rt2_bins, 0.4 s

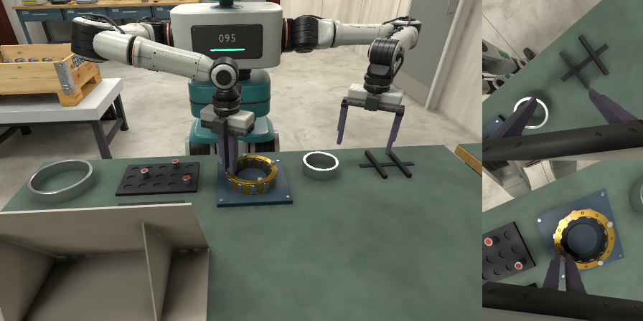R 384 -2 932, 0 0 -100, 47 88 0, 12. L 316 384 953, 0 0 -100, 47 88 0, 122. Base. Camera 1078 23 1405, -84 1 -55, 2 100 -2

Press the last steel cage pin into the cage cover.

0 128 128 122 128 128 128 255 128 128 128 128 128 128 13 128 128 128
